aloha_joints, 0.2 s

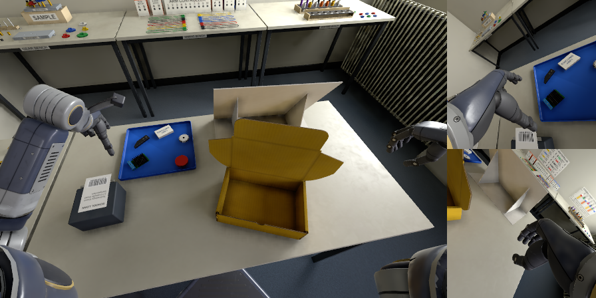R joints 102 88 -83 89 115 -64 -43, 409 -477 1051, 8 4 -100, 90 42 9, 32, tips 15 23 124, 21 70 125, 4 70 125, -12 71 122, -27 73 109. L joints 64 59 -62 107 33 -99 46, 492 359 1023, 0 1 -100, -87 -50 0, 96, tips 16 12 123, 24 -106 124, 6 -106 125, -10 -40 66, -22 -39 59. Torso joints 605. Base. Head 0 52. Camera 107 -1 1460, 62 0 -78, 0 -100 0
[1.122, 1.026, -1.084, 1.874, 0.568, -1.728, 0.797, 1.00, 0.016, 0.012, 0.123, 0.024, -0.106, 0.124, 0.006, -0.106, 0.125, -0.010, -0.040, 0.066, -0.022, -0.039, 0.059, 1.774, 1.530, -1.448, 1.558, 2.002, -1.118, -0.744, 0.33, 0.015, 0.023, 0.124, 0.021, 0.070, 0.125, 0.004, 0.070, 0.125, -0.012, 0.071, 0.122, -0.027, 0.073, 0.109, 0.605, 0.000, 0.000, 0.000, 0.002, 0.901]

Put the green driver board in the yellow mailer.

[1.111, 0.977, -1.128, 1.860, 0.497, -1.702, 0.835, 0.93, 0.015, 0.003, 0.124, 0.024, -0.097, 0.125, 0.006, -0.096, 0.125, -0.010, -0.041, 0.066, -0.021, -0.039, 0.060, 1.772, 1.530, -1.449, 1.556, 2.002, -1.117, -0.744, 0.33, 0.015, 0.023, 0.124, 0.021, 0.070, 0.125, 0.004, 0.070, 0.126, -0.012, 0.070, 0.122, -0.027, 0.072, 0.109, 0.605, 0.000, 0.000, 0.000, 0.004, 0.898]
